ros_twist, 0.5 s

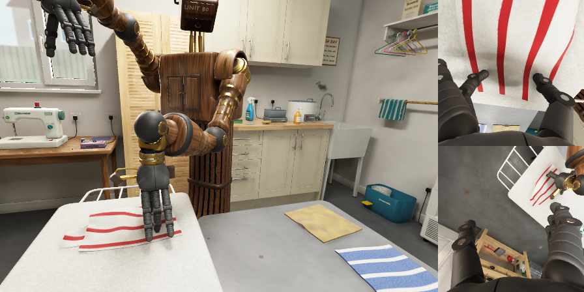R 675 14 1310, 0 0 -100, 0 100 0, 126, tips 0 -75 145, 23 74 147, 0 74 147, -23 74 147. L 654 282 897, 1 1 -100, -63 -77 -1, 80, tips 0 50 145, 23 -103 129, 0 -48 147, -23 -103 129. Camera 1038 668 1220, -86 -45 -24, -47 88 3

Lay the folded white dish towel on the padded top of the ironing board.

right_twist: {linear: {x: 0.000, y: 0.000, z: 0.000}, angular: {x: 0.00, y: 0.00, z: 0.00}}
right_gripper: {position: 0.126}
right_thumb: {thumb_x: 0.000, thumb_y: 0.000, thumb_z: 0.000}
right_index: {index_x: 0.000, index_y: 0.000, index_z: 0.000}
right_middle: {middle_x: 0.000, middle_y: 0.000, middle_z: 0.000}
right_ring: {ring_x: 0.000, ring_y: 0.000, ring_z: 0.000}
left_twist: {linear: {x: -0.012, y: 0.012, z: -0.001}, angular: {x: 0.00, y: 0.00, z: -0.04}}
left_gripper: {position: 0.079}
left_thumb: {thumb_x: 0.000, thumb_y: 0.000, thumb_z: 0.000}
left_index: {index_x: 0.000, index_y: 0.000, index_z: 0.000}
left_middle: {middle_x: 0.000, middle_y: 0.000, middle_z: 0.000}
left_ring: {ring_x: 0.000, ring_y: 0.000, ring_z: 0.000}
